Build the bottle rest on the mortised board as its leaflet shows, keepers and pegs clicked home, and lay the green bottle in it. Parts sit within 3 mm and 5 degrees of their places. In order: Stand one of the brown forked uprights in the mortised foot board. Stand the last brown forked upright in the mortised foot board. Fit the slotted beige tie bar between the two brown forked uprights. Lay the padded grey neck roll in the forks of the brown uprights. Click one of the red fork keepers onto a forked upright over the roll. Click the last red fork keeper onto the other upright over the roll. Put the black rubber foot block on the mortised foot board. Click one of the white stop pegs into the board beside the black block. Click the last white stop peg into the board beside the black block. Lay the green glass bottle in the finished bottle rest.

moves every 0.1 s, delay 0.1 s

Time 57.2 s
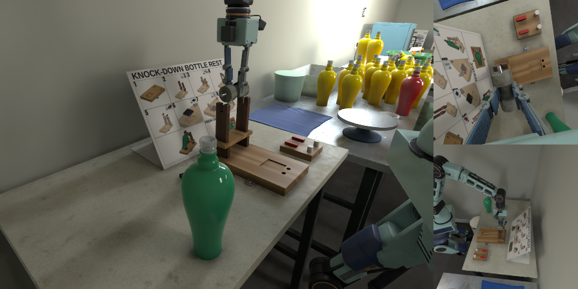C527 R514550437501600499577499436030e574443385

R500515500
R500519500
R500519500
R500516500
R500511500
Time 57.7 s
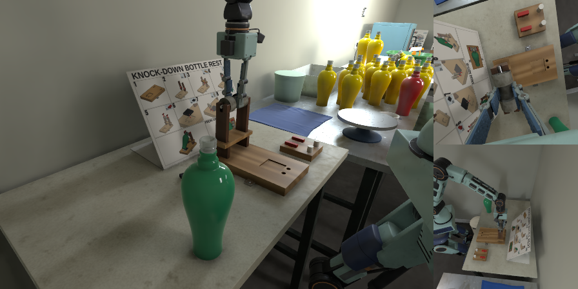C527 R514560437501600499577499436030e571445387

R500506500
hold
hold
hold
hold
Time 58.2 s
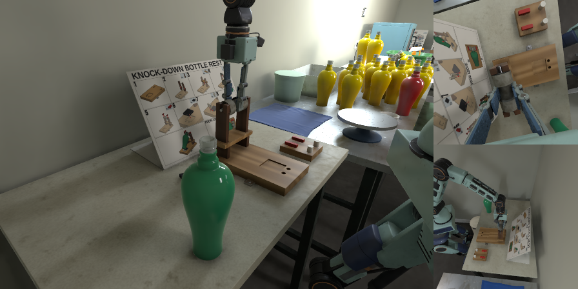C527 R514561437500600499577499436030e571445388

R500503500500500500528
hold
hold
hold
hold
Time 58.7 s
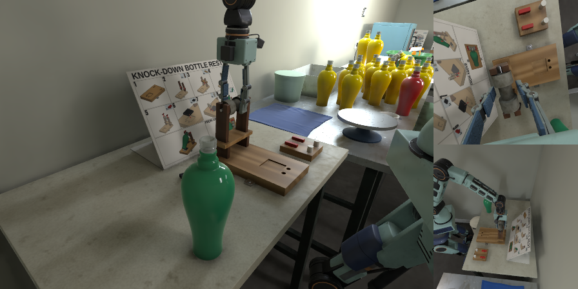C527 R514561437500600499577499436058e571446388

hold
hold
hold
R501486500
R504471501500500500505
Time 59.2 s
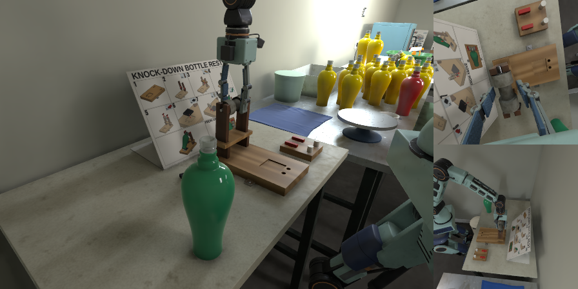C527 R514559437500600499577499436058e571445387

R517464504
R532466508
R545472511500500500497
R551482512
R553496513
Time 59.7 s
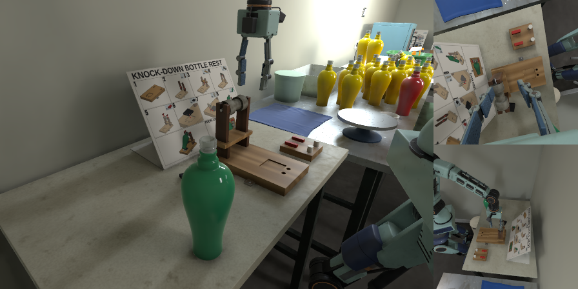C527 R533543441500600500577500436060e585436380

R553510514
R545527511500500499500
R536542509
R529550507
R524553506
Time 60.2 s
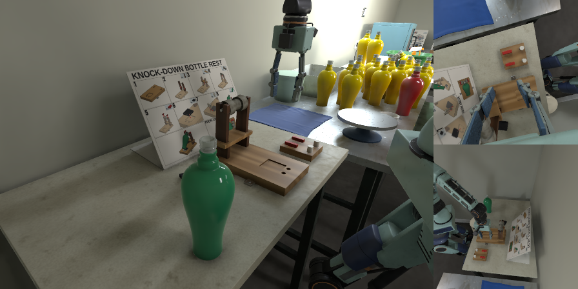C527 R556560446500600499577500436060e590437384

R521553505
R519551505
R515541504
R510529502
R506516500
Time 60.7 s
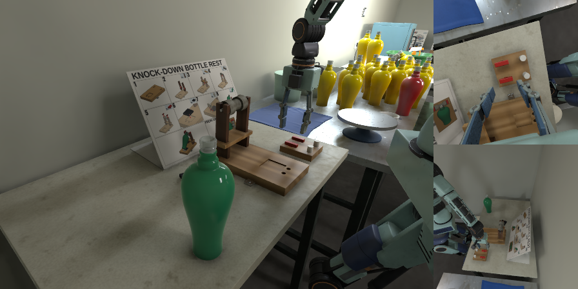C527 R565584447500600499577499436060e587444398

R502507501
hold
hold
hold
hold
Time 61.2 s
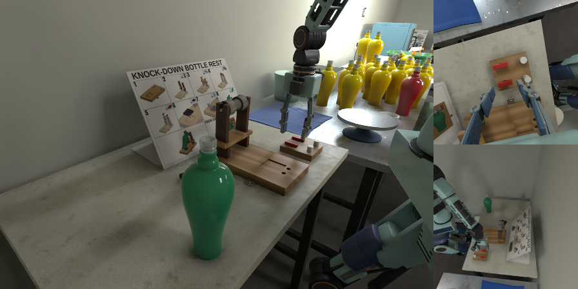C527 R566586448500600500577500436060e586445399

hold
R500510500
R500521501e491511512
R499523502499501500500e490513514
R499519501
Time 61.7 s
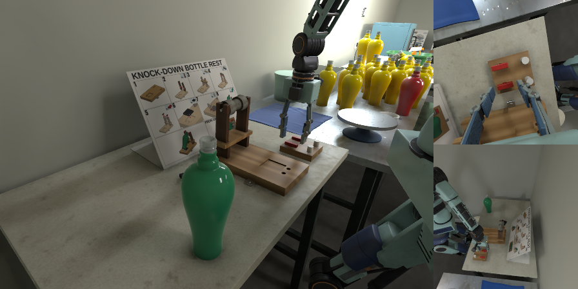C527 R566593448500600499577499436060e584449403

R500511499
hold
hold
R500499500500500500473
hold
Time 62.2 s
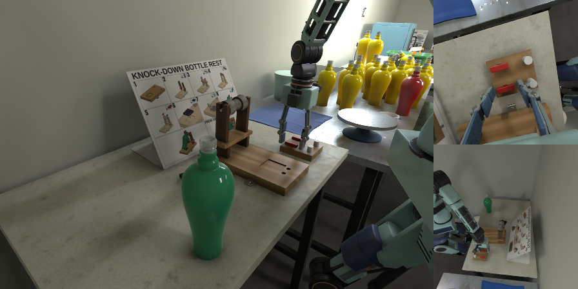C527 R566595448500600499576499436058e583451405

hold
hold
hold
hold
hold
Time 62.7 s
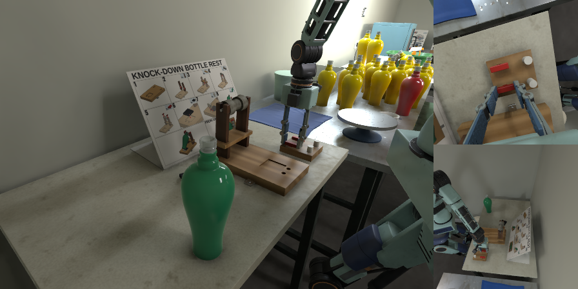C527 R566595448500600499576499436042e583451405

hold
R500493500
R500485500
R498474500
R493464499
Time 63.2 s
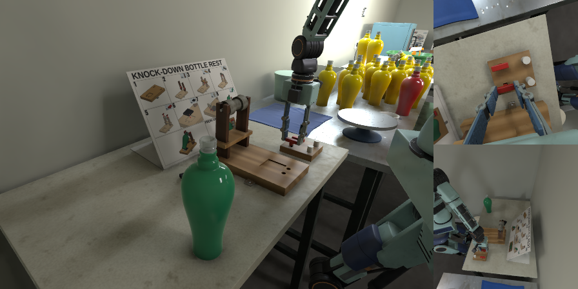C527 R565589448500600499576499436042e585447401

R479459498
R466458498
R458459498
R457460498
R456460497
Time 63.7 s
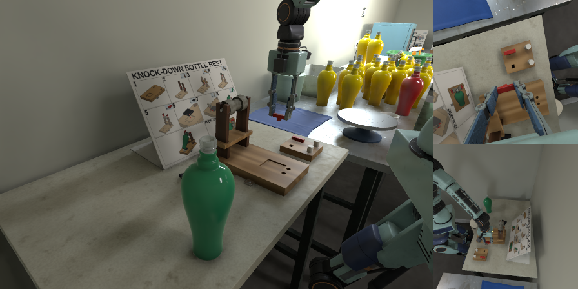C527 R548566448501600499576499436042e583441389

R456461497
R456461498
R459464498
R469480498
R480495499
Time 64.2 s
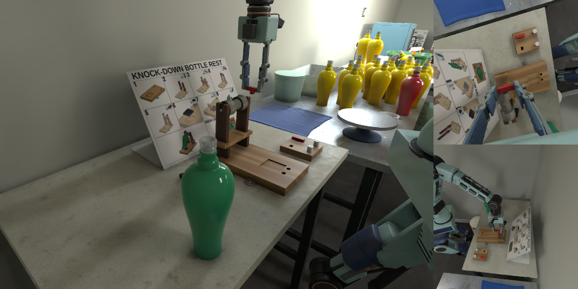C527 R526547447501600499577499436042e578441386

R489502500500500500500
R495502500
R498501500
hold
hold
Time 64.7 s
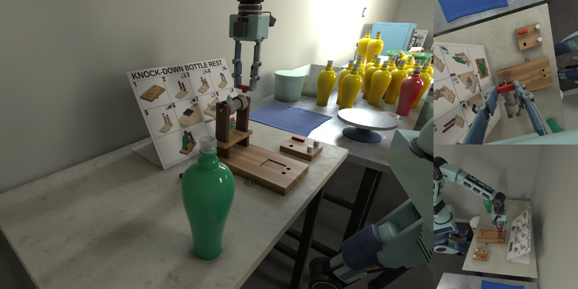C527 R523548447501600499577499436042e576442387

hold
hold
hold
hold
R500504500
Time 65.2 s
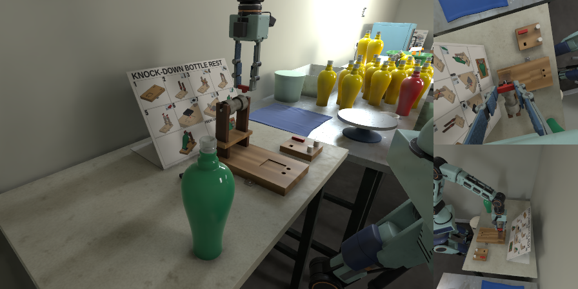C527 R523548447501600499577499436042e576442387

R500508500
R500509500501500500500
R500508500
R500509500
R500510500
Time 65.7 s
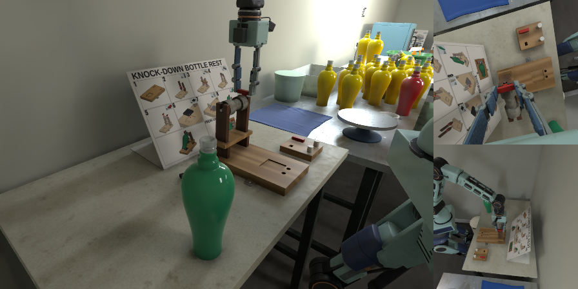C527 R523552447501600500577499436042e575443388

R500506500
hold
R501504500500500500500
hold
hold
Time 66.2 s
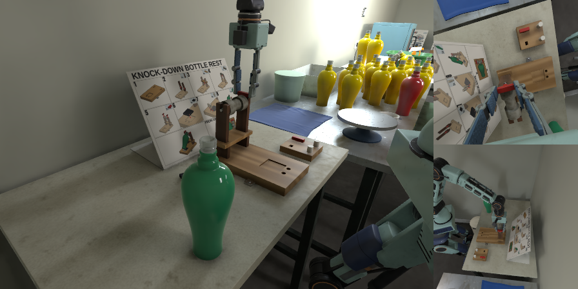C527 R523553447500600500577499436042e575443388

hold
R500501500
R500498500
hold
hold
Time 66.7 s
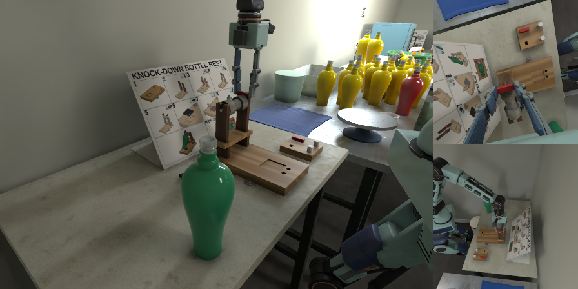C527 R523552447501600499577499436042e575443388

R500498501
hold
hold
hold
hold
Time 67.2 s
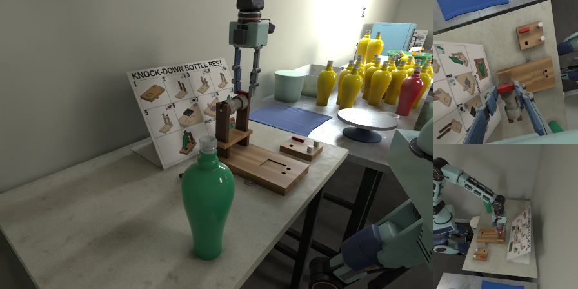C527 R523552447501600499577499436042e575443388

R500501500
R500503500
hold
hold
R500501500500500500515
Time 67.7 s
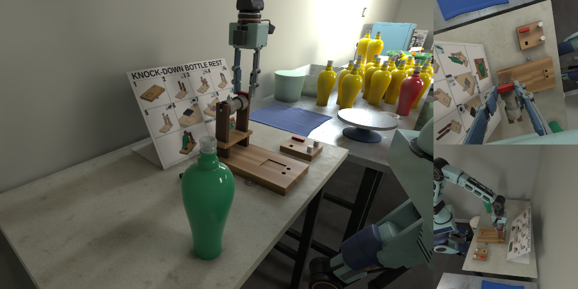C527 R523553447501600499577499436042e575444389

hold
hold
hold
hold
hold
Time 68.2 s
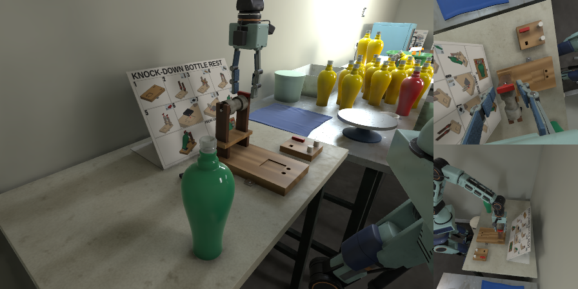C527 R523553447501600499577499436058e575444389

R505489501
R511480503
R527487507500500500505
R542503511
R546519512
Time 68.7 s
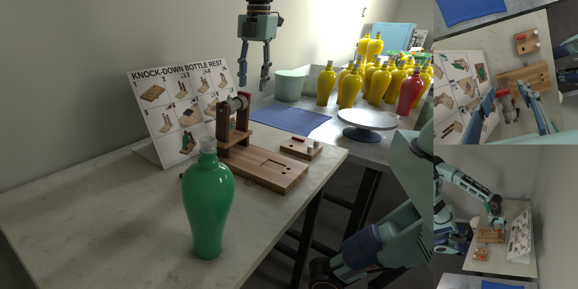C527 R534549450500600500577499436063e581440386

R543530511500500500497
R540537510
R539539510
R538539511
R537539511
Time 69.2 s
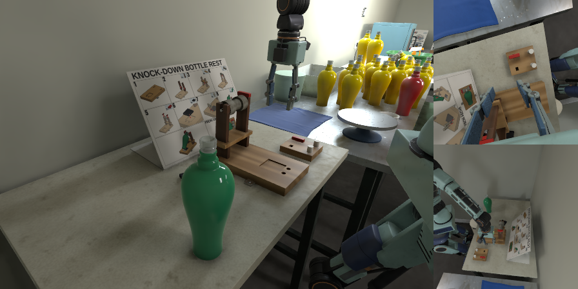C527 R557568455500600499577499436060e586442394

R536538509
R535537508
R528529507
R520520506e501508512
R511511503
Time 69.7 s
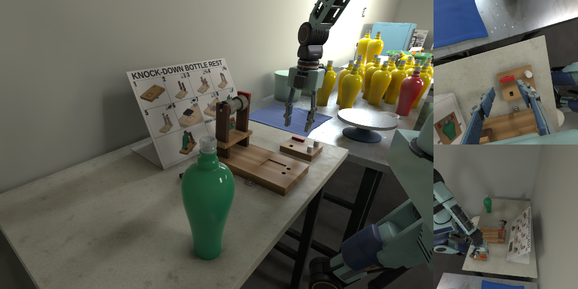C527 R574586458500600499577499436060e589448404

R504504501
hold
R500500500
hold
hold
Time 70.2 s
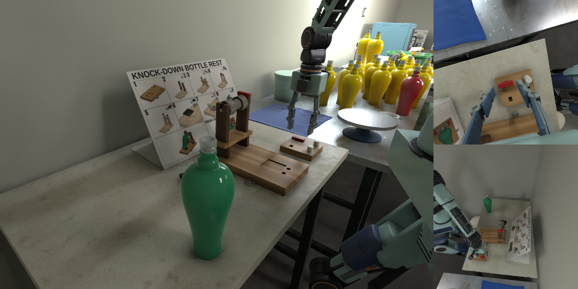C527 R574587459500600500577500436060e589449405

hold
R500509500
R499519500499499500500
R499521500
R500517500
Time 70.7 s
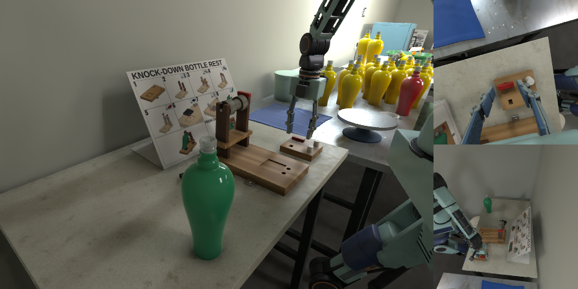C527 R574593459500600498577499436060e588452409

R500509499
hold
R500500500
hold
hold
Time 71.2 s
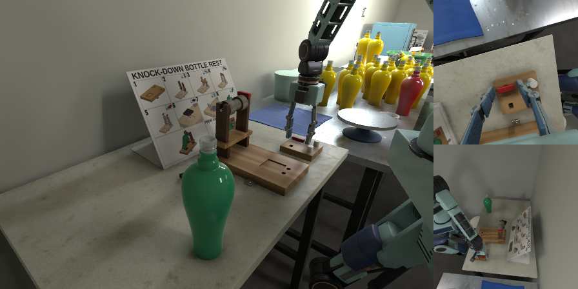C527 R574596458500600499577499436060e588453410

hold
R500500500500500500473
hold
hold
hold
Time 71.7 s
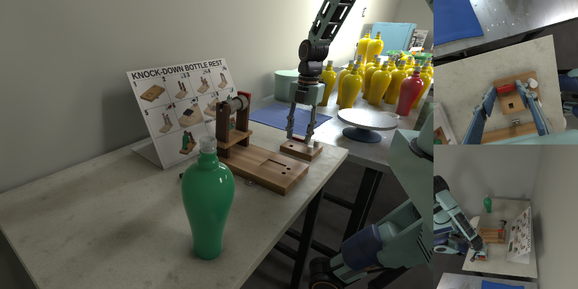C527 R574596459500600499577499436043e588453410

hold
hold
hold
hold
R500493500
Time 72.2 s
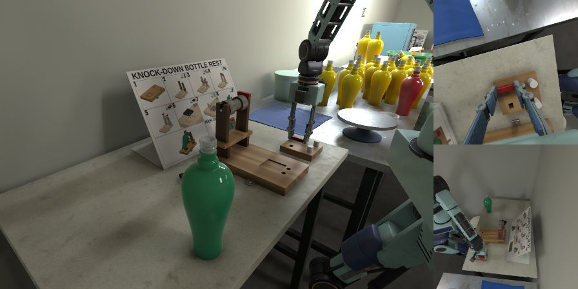C527 R574596459500600499577499436042e588453410

R500485499
R499473499
R495463497
R485456492
R475453487
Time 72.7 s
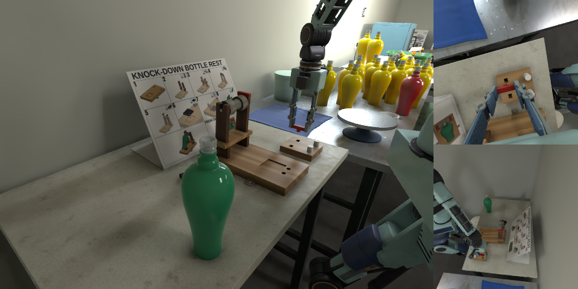C527 R571579457500600499577500436042e590445400

R470453485
R468453484
R468454484
R467454483
R464456482500500500500
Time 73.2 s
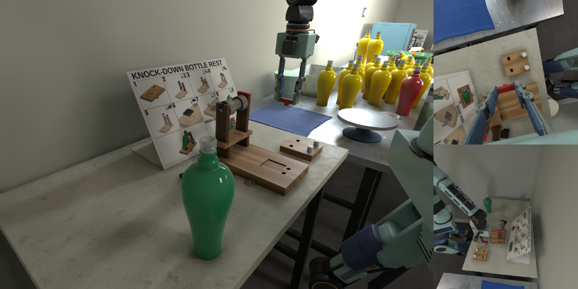C527 R553553449500600499577499436042e590436384

R461461481
R456469479
R453478476
R450490475
R448501474
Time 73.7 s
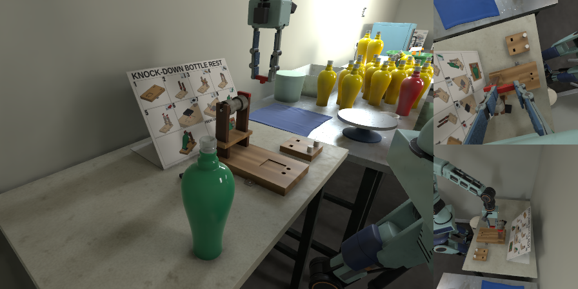C527 R529538437501600500577499436042e585436378

R448509474
R452513476
R466517482
R481519491500500502500
R492513497
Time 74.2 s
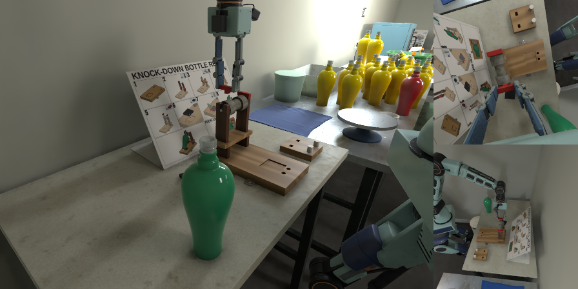C527 R507546427501600499577499436042e573441381

R497505499
R499501499
hold
hold
hold
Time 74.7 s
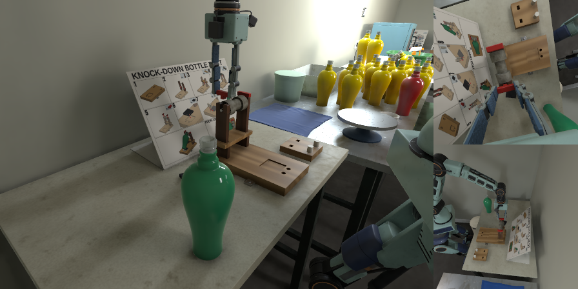C527 R506547427500600499577500436042e572441381

hold
hold
hold
R500505500
R500509500
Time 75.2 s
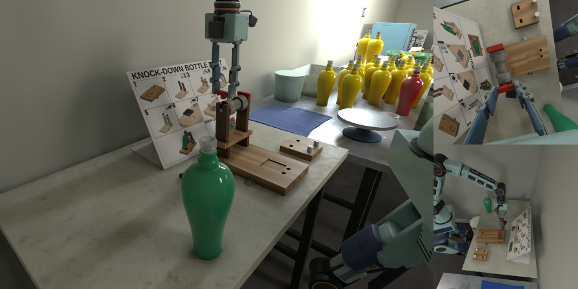C527 R506548427500600499577500436042e572442381

R500509500
R500508500
R500509499
R500510500
R500507500
